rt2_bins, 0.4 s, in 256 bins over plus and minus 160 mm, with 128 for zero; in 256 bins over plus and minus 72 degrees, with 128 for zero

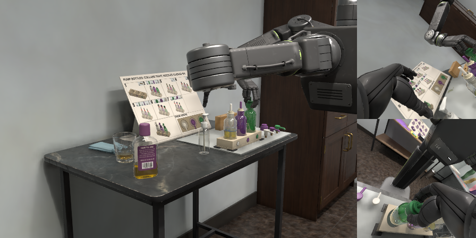R 440 -128 154, 0 0 -100, -93 37 0, 27, tips 12 19 105, 20 58 105, 5 58 106, -8 35 49, -18 34 45. L 476 136 220, 47 -43 -77, -57 51 -64, 80, tips 13 7 104, 18 -86 105, 3 -85 106, -11 -86 103, -24 -86 87. Base. Camera -310 1153 397, 65 -73 -20, -75 -66 -1

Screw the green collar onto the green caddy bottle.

0 129 128 129 128 128 128 218 128 128 129 128 127 128 128 128 128 128 129 128 128 128 128 128 128 128 128 128 128 2 128 128 128 128 128 128 128 128 128 128 128 128 128 128 128 128 128 128
